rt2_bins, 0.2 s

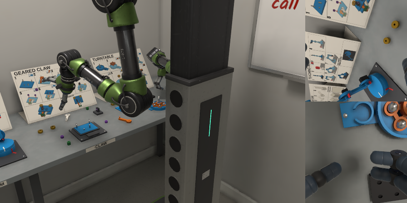R 474 -369 74, -12 6 -99, 7 100 5, 35, tips 0 -27 130, 12 25 131, -12 25 131. L 464 341 232, 80 21 -56, -54 -14 -83, 126, tips 0 75 145, 12 -74 147, -12 -74 147. Base. Camera -733 751 692, 70 -59 -39, -65 -76 -1

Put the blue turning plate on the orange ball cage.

0 130 103 130 127 125 137 175 128 128 128 128 128 128 128 128 128 128 128 128 128 128 128 0 128 128 128 128 128 128 128 128 128 128 128 128
